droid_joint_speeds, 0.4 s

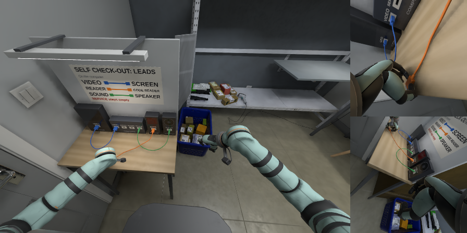R joints 23 37 -31 119 68 -87 18, 408 -123 129, 12 -8 -99, 56 83 0, 15, tips 15 20 90, 14 58 92, 5 36 62. L joints 1 43 -24 106 30 -108 94, 345 420 2, -23 31 -92, -80 -60 0, 5, tips 14 -25 91, 16 -50 92, 5 -37 56. Torso joints 371. Base. Camera 85 6 655, 70 5 -71, 7 -100 0

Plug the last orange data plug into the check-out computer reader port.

[0.00, 0.00, 0.00, 0.00, 0.00, 0.00, 0.00, 0.82, 0.000, 0.000, 0.000, 0.000, 0.000, 0.000, 0.000, 0.000, 0.000, -0.04, 0.33, 0.01, 0.39, 0.20, 0.10, -0.28, 1.00, 0.000, 0.000, 0.000, 0.000, 0.000, 0.000, 0.000, -0.001, -0.006, 0.001, 0.000, 0.000, 0.000]
